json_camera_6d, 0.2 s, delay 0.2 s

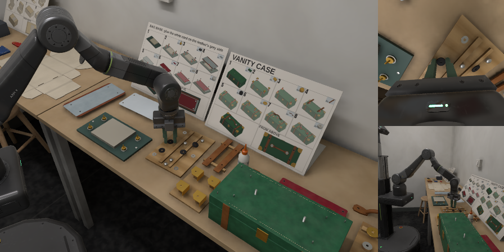R -69 50 1218, 0 77 64, 100 -4 5, 22. Base. Camera 834, 0 -77 -64
{"arm": {"position": [-0.069, 0.050, 1.218], "rotation": [-0.062, -0.634, 0.771, 0.998, -0.043, 0.045], "gripper": 0.022}, "base": [0.000, 0.000, 0.000]}

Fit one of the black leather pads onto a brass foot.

{"arm": {"position": [-0.080, 0.029, 1.204], "rotation": [-0.062, -0.634, 0.771, 0.998, -0.044, 0.045], "gripper": 0.018}, "base": [0.000, 0.000, 0.000]}
